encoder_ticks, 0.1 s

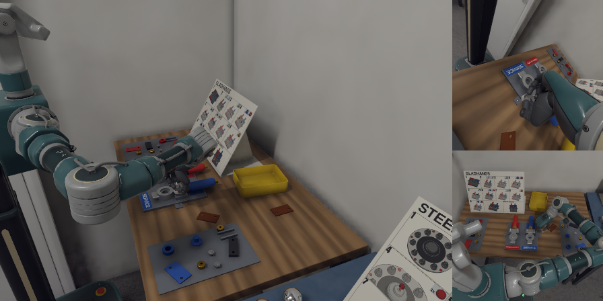R joints 76 83 -79 105 124 -83 -84, 387 -304 954, 0 -1 -100, -24 97 -1, 5, tips 18 32 107, 18 60 108, 6 44 67, -10 41 59, -22 41 54. Torso joints 678. Base. Camera 51 -1087 1530, 49 74 -46, 83 -56 -1
2911,2990,1148,3248,3454,1106,1090,5,18,32,107,18,60,108,6,44,67,-10,41,59,-22,41,54,678,0,0,2048

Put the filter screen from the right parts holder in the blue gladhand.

2904,2956,1158,3319,3440,1156,1172,1,18,33,105,19,56,106,6,44,66,-10,41,59,-21,41,54,678,0,0,2048
